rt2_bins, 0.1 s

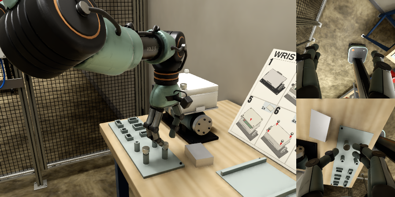R 323 -370 66, 0 1 -100, -96 27 0, 33, tips 0 -26 145, 12 24 146, -12 24 147. L 547 297 242, 0 0 -100, 0 -100 0, 126, tips 0 75 145, 12 -74 147, -12 -74 147. Base. Camera -179 -666 384, 77 54 -34, 57 -82 -1

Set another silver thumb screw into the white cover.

0 128 127 124 128 128 128 188 128 128 128 128 128 128 128 128 128 128 128 128 128 128 128 0 128 128 128 128 128 128 128 128 128 128 128 128
